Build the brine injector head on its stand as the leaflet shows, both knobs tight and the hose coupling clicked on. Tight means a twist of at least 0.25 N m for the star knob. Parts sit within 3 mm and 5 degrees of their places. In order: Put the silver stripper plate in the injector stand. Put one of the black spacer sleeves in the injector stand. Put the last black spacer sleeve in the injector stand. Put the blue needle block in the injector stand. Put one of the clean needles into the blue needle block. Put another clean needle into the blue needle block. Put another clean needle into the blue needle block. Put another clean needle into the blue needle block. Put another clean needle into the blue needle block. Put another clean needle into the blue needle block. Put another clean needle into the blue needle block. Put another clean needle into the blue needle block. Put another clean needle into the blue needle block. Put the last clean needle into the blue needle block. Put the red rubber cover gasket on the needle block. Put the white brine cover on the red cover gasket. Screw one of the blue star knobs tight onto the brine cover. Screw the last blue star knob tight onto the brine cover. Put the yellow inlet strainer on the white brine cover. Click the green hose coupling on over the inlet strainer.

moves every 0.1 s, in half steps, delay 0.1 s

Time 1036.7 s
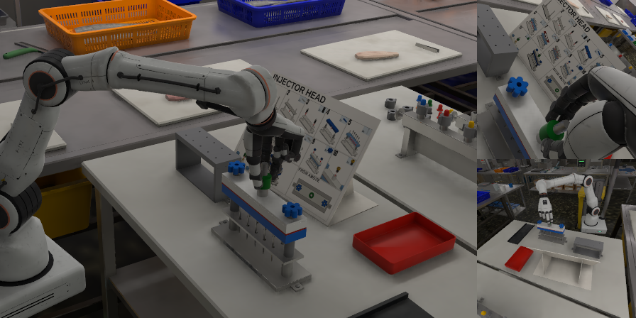C528 R520687587501600500546500589026t522543676i533588678m509590678r486558586l470557577e410630581

R498462501
R498460501m499489496r499501497l500501497
R497466499
R498476501
R498484501r500502498l500501499
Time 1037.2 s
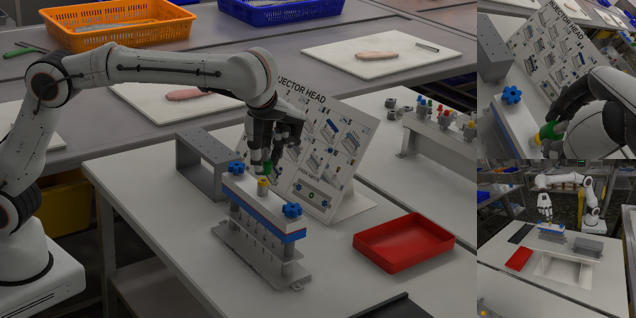C528 R520678587501600500546500589025t522542676i534588677m509590678r486559581l469559573e411630580

hold
R498502501
R498508501
R497514499
R497520499
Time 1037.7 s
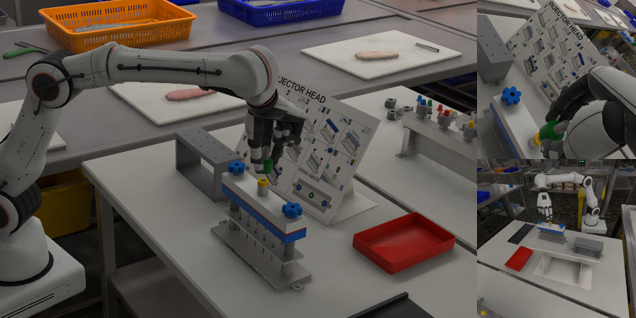C528 R520678587500600500546500589025t522542676i534588677m509590678r486560580l469560572e411630580

R497522499
R496518501
R498508501
R498502501
hold
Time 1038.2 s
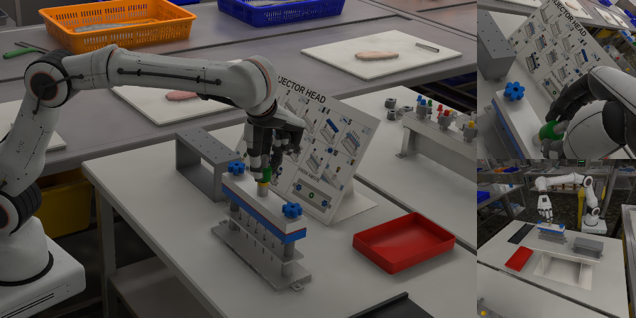C528 R520683587500600500546500589025t522542676i534588677m509590678r486560580l469560572e410630580

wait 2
R496500501
R497504503
R499508503
R498512501
R498518501
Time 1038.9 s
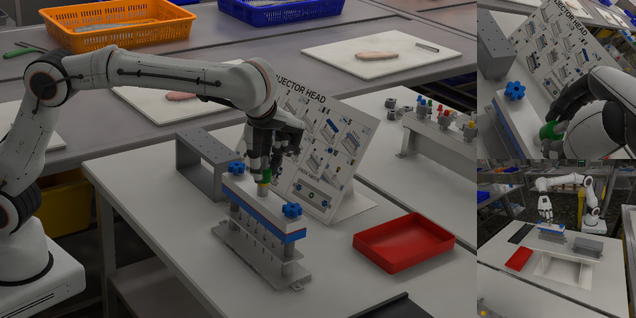C528 R520684587501600500546500589025t522542676i534588677m509590678r486560580l469560572e410630581

R496524501
R498528501
R498530501
R498520501
Rt501522494i498491498m500488496r499501500
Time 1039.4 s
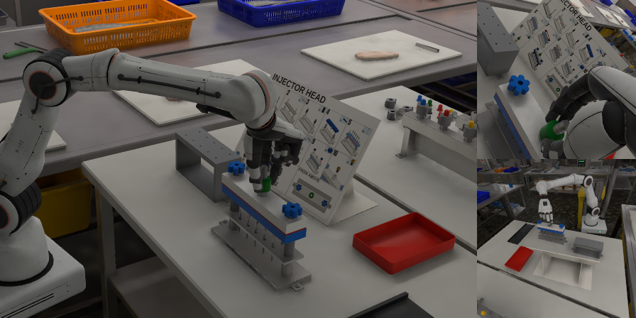C528 R520690587501600500546500589025t522542676i534588677m509590677r486560580l469560572e410629581

Rt501525492i498490497m500487495
Rt502528491i498489497m500486494
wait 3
R499514498
R499510498
R498506501
R498502501
R498500501
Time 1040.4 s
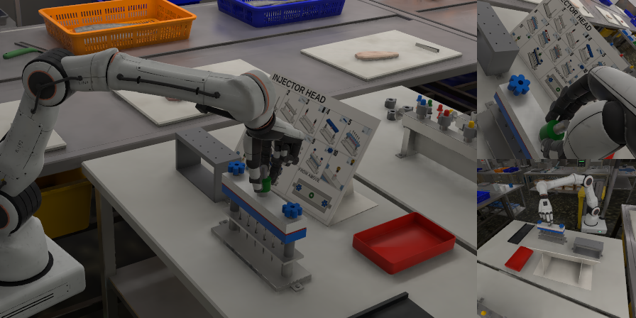C528 R520690587501600500546500589025t522543676i533588677m509590677r485561580l469560572e410629581

R497498499
hold
Rt501520494i498491497m499488496r500501499
Rt501519495i499492498m499489496
hold
Rt500514496i499494498m500492497
Rt500505499i499498499m500497499
